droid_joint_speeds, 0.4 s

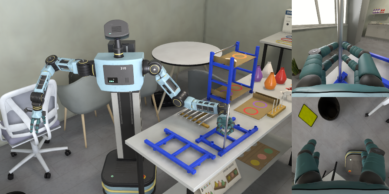R joints 87 119 -113 115 -110 61 2, 251 -560 -6, 8 -15 -99, -100 0 -8, 112, tips 19 -66 131, 19 66 131, -19 66 131, -19 -66 131. L joints 7 34 50 67 100 -60 10, 508 635 150, 100 -10 0, -10 -100 0, 6, tips 19 10 131, 19 -12 131, -19 -12 131, -19 10 131. Torso joints 656. Base. Camera 1833 323 1063, -88 -8 -47, -7 100 -4

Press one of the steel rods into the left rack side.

[0.00, 0.00, 0.00, 0.00, 0.00, 0.00, -0.01, 0.00, 0.000, 0.000, 0.000, 0.000, 0.000, 0.000, 0.000, 0.000, 0.000, 0.000, 0.000, 0.000, -0.01, -0.01, 0.00, 0.03, -0.01, 0.01, 0.01, 0.93, 0.000, 0.026, 0.009, 0.000, -0.038, 0.014, 0.000, -0.038, 0.014, 0.000, 0.038, 0.014, 0.000, 0.000, 0.000, 0.000]
